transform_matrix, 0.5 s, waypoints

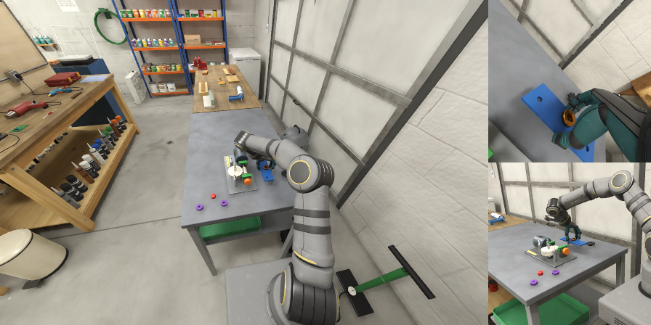R 556 -36 59, 0 0 -100, 5 -100 0, 42, tips 13 13 105, 20 67 105, 6 68 105. Base. Camera 22 146 627, 72 -11 -69, -15 -99 0
matrix: 0.999 0.046 0.001 0.556 0.046 -0.999 0.004 -0.036 0.001 -0.004 -1.000 0.059; gripper: 0.042; thumb: 0.013 0.013 0.105; index: 0.020 0.067 0.105; middle: 0.006 0.068 0.105
base: 0.000 0.000 0.000

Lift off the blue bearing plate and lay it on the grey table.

matrix: 0.999 0.045 0.002 0.555 0.045 -0.999 0.002 -0.059 0.002 -0.002 -1.000 0.014; gripper: 0.028; thumb: 0.015 0.040 0.098; index: 0.019 0.053 0.103; middle: 0.005 0.054 0.102
